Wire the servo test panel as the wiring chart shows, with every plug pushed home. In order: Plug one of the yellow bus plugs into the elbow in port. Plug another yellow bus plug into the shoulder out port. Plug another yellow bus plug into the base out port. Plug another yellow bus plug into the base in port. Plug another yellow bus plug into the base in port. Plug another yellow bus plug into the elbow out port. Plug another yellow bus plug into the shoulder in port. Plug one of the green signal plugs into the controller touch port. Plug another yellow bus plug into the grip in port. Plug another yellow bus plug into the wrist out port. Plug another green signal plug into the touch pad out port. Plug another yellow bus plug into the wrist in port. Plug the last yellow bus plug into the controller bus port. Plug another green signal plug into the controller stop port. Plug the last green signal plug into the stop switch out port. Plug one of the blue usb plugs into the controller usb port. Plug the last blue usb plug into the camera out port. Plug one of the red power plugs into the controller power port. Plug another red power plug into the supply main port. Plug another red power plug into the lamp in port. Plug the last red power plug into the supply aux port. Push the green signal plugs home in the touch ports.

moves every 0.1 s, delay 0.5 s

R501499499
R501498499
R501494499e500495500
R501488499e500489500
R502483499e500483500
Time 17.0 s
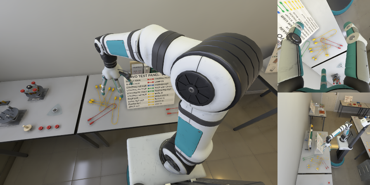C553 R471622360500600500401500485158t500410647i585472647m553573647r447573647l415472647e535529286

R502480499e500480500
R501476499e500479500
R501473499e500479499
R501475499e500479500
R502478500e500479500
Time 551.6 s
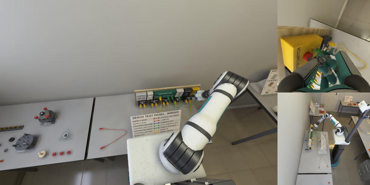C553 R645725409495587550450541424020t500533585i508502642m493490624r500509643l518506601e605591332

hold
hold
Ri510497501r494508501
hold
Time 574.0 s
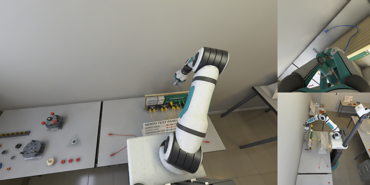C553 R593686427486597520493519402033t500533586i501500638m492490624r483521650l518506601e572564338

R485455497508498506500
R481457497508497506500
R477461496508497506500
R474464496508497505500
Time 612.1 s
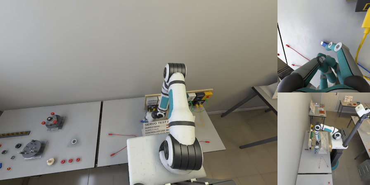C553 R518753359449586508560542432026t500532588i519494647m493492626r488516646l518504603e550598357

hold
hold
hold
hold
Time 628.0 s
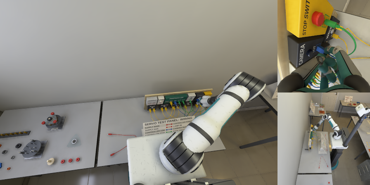C553 R650722394494585552450542425021t500532588i511500645m493492626r496512645l518504603e610584325

hold
R498500505
R498501502
R499501501
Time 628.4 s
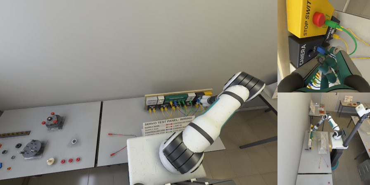C553 R650722394494585552450542425022t500532588i512501645m493492626r497513645l518504603e610584325

R499501500
hold
hold
hold
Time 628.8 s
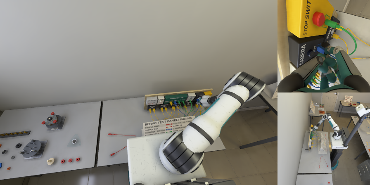C553 R650722394494585552450542425021t500532588i511501645m493492626r496512645l518504603e610584325

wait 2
Ri510497500r494508500
hold
Ri510497500r494508500
Ri510496499r494508499
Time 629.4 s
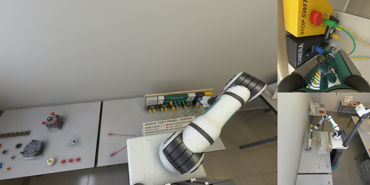C553 R650722392494585552450543425020t500532588i509498644m493492626r494509645l518504603e610584324

Ri506498501r497504501
Ri502499502r499501502
Ri498500503r500498503
Ri497500502r501497502
hold
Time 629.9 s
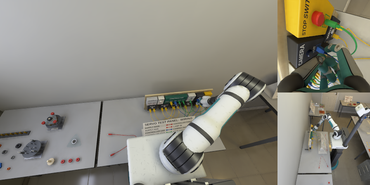C553 R650722393494585553450543425025t500532588i517495644m493492626r490515644l518504603e610584323

hold
R499490496
R500480493499501500500
R501471487497507501500
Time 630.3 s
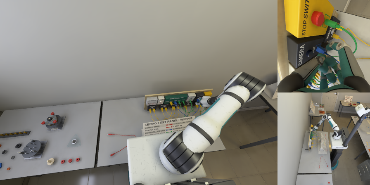C553 R650722393494585553450543425028t500532588i522494645m493492626r487519646l518504603e610584324

R502468479495513502500
R505472471493520502500
R507480465493527502500
R509487461493530501500
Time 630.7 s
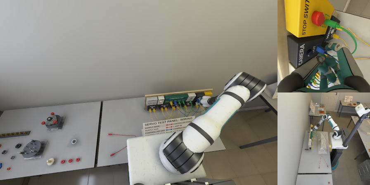C553 R650721392494585553450543425027t500532588i520493646m493492626r488517647l518504603e610583323

R509491458493530501500
R508496457495530501500
R508501456495530500500
R506507455495529499500
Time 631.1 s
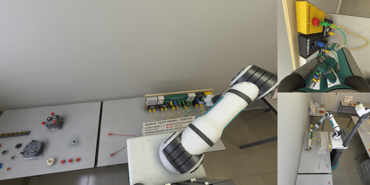C553 R652709384501588547435537433026t500532587i520493646m493492626r488516647l518504603e606570318

R504511455496529498500
R500518454496528498500
R498522455497527498500
R496527456497526497500
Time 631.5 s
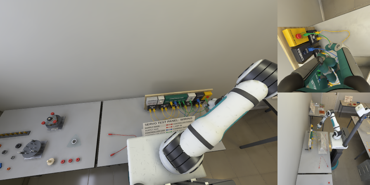C553 R657705367518592535411531466027t500532588i520493646m493492626r488516647l518504603e602561312

R494530458498525496500
R492534461498523496500
R491536464499522496500
R489539468501520495500
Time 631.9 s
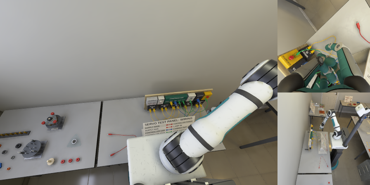C553 R660709347531593519405531504026t500532587i520493646m493492626r488516647l518504603e603559310

R487541472502517494500
R486539478503514494500
R487536485504511494500
R488529490504507495500
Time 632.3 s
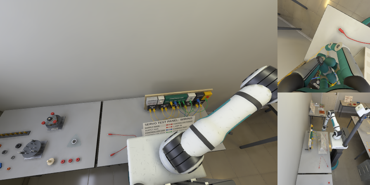C553 R658722329540592503414536537027t500532588i520493646m493492626r488516647l518504603e609567311

R490521493503504497500
R495511496
R498503499
hold
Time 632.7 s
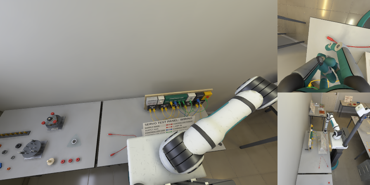C553 R653740316546589494430540559026t500532587i520493646m493492626r488516647l518504603e616583315

hold
hold
R505506498500498500500
R511513497500496500500
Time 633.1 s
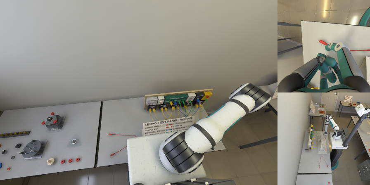C553 R650750313550587494437541566027t500532588i520493646m493492626r488516647l518504603e619593317

R513520497501496500500
R513523498501497500500
R508521499
R502515499500499500500
R499507499
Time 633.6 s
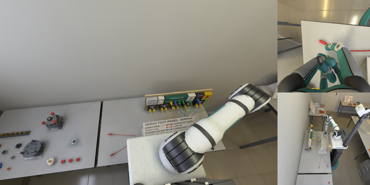C553 R651751313550587495436541565026t500532587i520493646m493492626r488516647l518504603e620595316

hold
R500499500
hold
hold
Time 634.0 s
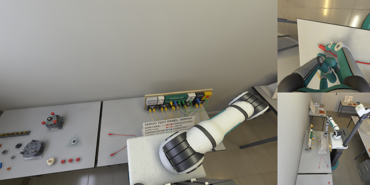C553 R656760313550587497433540563027t500532588i520493646m493492626r488516647l518504603e623604313

hold
Rr501501500
Rr500501500
R499499500
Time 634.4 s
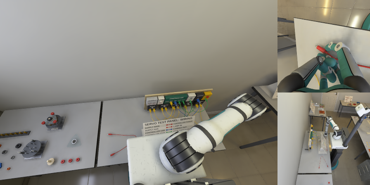C553 R656762313550587498433540562026t500532588i520493646m493492626r488516647l518504603e624606313

hold
R499500500
hold
hold
hold
R499499499r500501501
hold
hold
hold
Rr501502500
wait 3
R499499499
hold
hold
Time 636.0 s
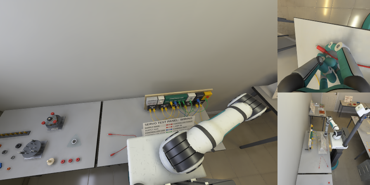C553 R656762313550587498433540562027t500532588i520493646m493492626r488517647l518504603e624606313

Rr500500501
hold
Rr500499500
hold
Rr499499499
Rr499500500
Ri491503500r504494500
Rr505494500
Ri493502500
Ri497501500
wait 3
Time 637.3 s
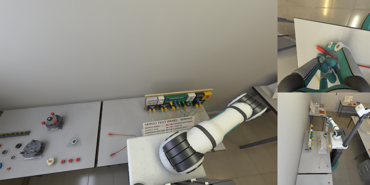C553 R656762313550587498433540562026t500532587i518494646m493492626r488515647l518504603e624606313

hold
hold
hold
hold
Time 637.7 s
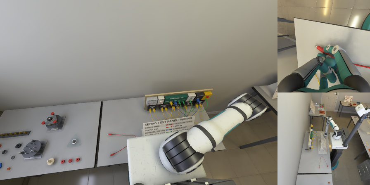C553 R656762313550587498433540562021t500532588i512496647m493492626r493510646l518504603e624606313

hold
R499500499
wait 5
Ri483506488r511485488
hold
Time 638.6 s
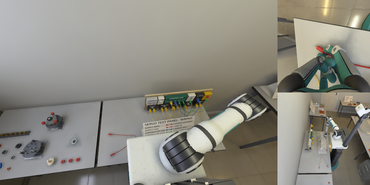C553 R656762312550587498433540562021t500532588i512496647m493492626r493510646l518504603e624606313

Ri484505488r510486488
Ri482508485r513486485
Rr514487485
hold
Ri484510486r515488486
hold
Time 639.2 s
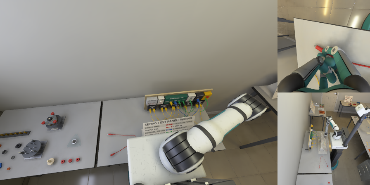C553 R656762312550587498433540562017t500532587i506496643m493492626r495504643l518504603e624606313

hold
R499496500
R500491500
R500484501
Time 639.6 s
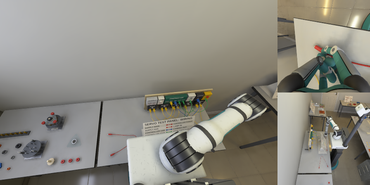C553 R656763312550587498433540562017t500532588i505495643m493492626r494503643l518504603e624606313

R499479501
R500476501
R501475501500500499500
R502474502
R502474502500500499500
R501478501
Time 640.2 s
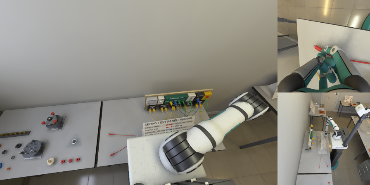C553 R656759313550587498433540562017t500532588i505495643m493492626r494503643l518504603e623603313

R501483501500500499500
R501488501
R500493500
R499497499
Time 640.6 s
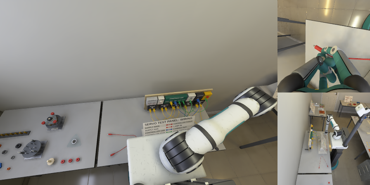C553 R657748314550586498433541562018t500532588i505495643m493492626r494503643l518504603e621592312

R500498500
hold
hold
hold
